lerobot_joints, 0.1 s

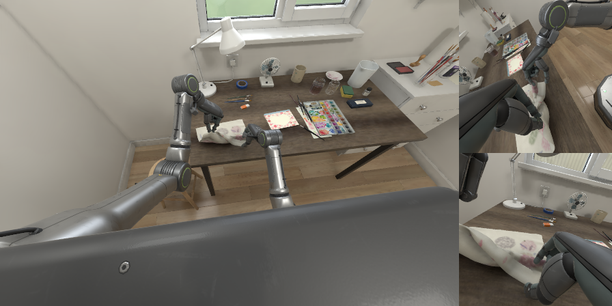R joints 8 -5 109 4 -72 21, 610 -155 37, 12 36 -93, 97 -22 4, 28, tips 17 24 148, 18 87 150, 7 52 88, -12 48 79, -25 46 71. L joints 41 -10 86 21 -113 -50, 619 12 143, -11 19 -98, -19 96 21, 0, tips 17 -46 150, 20 -62 150, 7 -54 74, -12 -51 66, -26 -50 60. Torso joints 765. Camera 123 -10 728, 51 -7 -86, -13 -99 0
{"right_j1.pos": 7.9, "right_j2.pos": -4.6, "right_j3.pos": 108.5, "right_j4.pos": 3.8, "right_j5.pos": -72.4, "right_j6.pos": 21.1, "right_grip.pos": 24, "right_thumb_x.pos": 17.4, "right_thumb_y.pos": 23.8, "right_thumb_z.pos": 147.9, "right_index_x.pos": 17.9, "right_index_y.pos": 87.2, "right_index_z.pos": 149.6, "right_middle_x.pos": 7.5, "right_middle_y.pos": 51.7, "right_middle_z.pos": 87.9, "right_ring_x.pos": -11.7, "right_ring_y.pos": 47.6, "right_ring_z.pos": 78.8, "right_little_x.pos": -25.5, "right_little_y.pos": 46.4, "right_little_z.pos": 70.7, "left_j1.pos": 40.5, "left_j2.pos": -9.9, "left_j3.pos": 85.7, "left_j4.pos": 21.4, "left_j5.pos": -113.1, "left_j6.pos": -50.1, "left_grip.pos": 0, "left_thumb_x.pos": 16.5, "left_thumb_y.pos": -45.8, "left_thumb_z.pos": 149.6, "left_index_x.pos": 19.5, "left_index_y.pos": -62.5, "left_index_z.pos": 149.8, "left_middle_x.pos": 7.2, "left_middle_y.pos": -54.3, "left_middle_z.pos": 73.8, "left_ring_x.pos": -11.8, "left_ring_y.pos": -51.3, "left_ring_z.pos": 66.3, "left_little_x.pos": -26.1, "left_little_y.pos": -49.7, "left_little_z.pos": 60.0, "t1.pos": 764.7}

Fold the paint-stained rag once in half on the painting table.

{"right_j1.pos": 6.2, "right_j2.pos": -5.2, "right_j3.pos": 106.8, "right_j4.pos": 3.5, "right_j5.pos": -67.5, "right_j6.pos": 19.7, "right_grip.pos": 25, "right_thumb_x.pos": 17.6, "right_thumb_y.pos": 23.8, "right_thumb_z.pos": 147.9, "right_index_x.pos": 17.8, "right_index_y.pos": 86.8, "right_index_z.pos": 149.6, "right_middle_x.pos": 7.5, "right_middle_y.pos": 51.7, "right_middle_z.pos": 87.9, "right_ring_x.pos": -11.7, "right_ring_y.pos": 47.5, "right_ring_z.pos": 78.8, "right_little_x.pos": -25.4, "right_little_y.pos": 46.4, "right_little_z.pos": 71.0, "left_j1.pos": 40.5, "left_j2.pos": -9.9, "left_j3.pos": 85.7, "left_j4.pos": 21.4, "left_j5.pos": -113.1, "left_j6.pos": -50.1, "left_grip.pos": 0, "left_thumb_x.pos": 19.5, "left_thumb_y.pos": -70.8, "left_thumb_z.pos": 140.5, "left_index_x.pos": 23.7, "left_index_y.pos": -39.9, "left_index_z.pos": 140.7, "left_middle_x.pos": 7.2, "left_middle_y.pos": -53.9, "left_middle_z.pos": 73.2, "left_ring_x.pos": -12.0, "left_ring_y.pos": -51.7, "left_ring_z.pos": 66.2, "left_little_x.pos": -25.6, "left_little_y.pos": -50.1, "left_little_z.pos": 60.1, "t1.pos": 764.7}
